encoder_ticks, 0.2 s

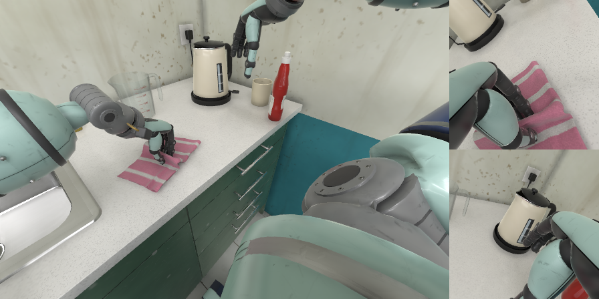R joints 39 132 -13 131 96 -60 70, 378 -435 236, 25 3 -97, 80 -57 18, 87, tips 15 -4 124, 21 98 126, 4 98 125, -13 98 122. L joints 92 -3 -87 84 79 -57 21, 466 -235 16, 0 -2 -100, -36 93 -1, 12, tips 14 -28 125, 21 -55 126, 4 -55 125, -12 -54 122. Torso joints 303. Camera 102 -63 348, 51 -58 -64, -75 -67 1
2494,3547,1894,3533,3138,1369,2842,87,15,-4,124,21,98,126,4,98,125,-13,98,122,3098,2019,1054,3007,2945,1402,2291,12,14,-28,125,21,-55,126,4,-55,125,-12,-54,122,303

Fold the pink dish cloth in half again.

2492,3546,1895,3532,3137,1369,2842,87,15,-5,125,21,98,126,4,98,125,-13,98,122,3093,2019,1050,3006,2942,1405,2290,1,15,-35,125,21,-49,125,4,-50,125,-12,-48,122,303
